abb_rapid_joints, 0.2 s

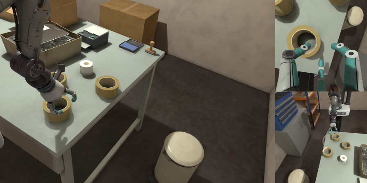R joints 3 53 145 -43 100, 377 -16 94, 43 -2 -90, -20 -98 -7, 55, tips 0 -35 123, 29 17 123, -30 17 123. Torso joints 680. Camera -4 -452 641, 71 30 -64, 49 -86 14
MoveAbsJ [3.1,52.5,144.6,-42.6,99.6], vmax, fine, tool0;
g_MoveTo 55.2;
Set_thumb [0.0,-34.7,123.1];
Set_index [29.2,16.8,122.8];
Set_middle [-29.9,17.3,122.8];
Set_torso [680.0];

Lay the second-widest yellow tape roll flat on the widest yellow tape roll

MoveAbsJ [3.0,52.4,144.6,-42.5,99.7], vmax, fine, tool0;
g_MoveTo 55.7;
Set_thumb [0.0,-34.9,123.8];
Set_index [29.5,17.1,122.8];
Set_middle [-30.5,17.1,122.8];
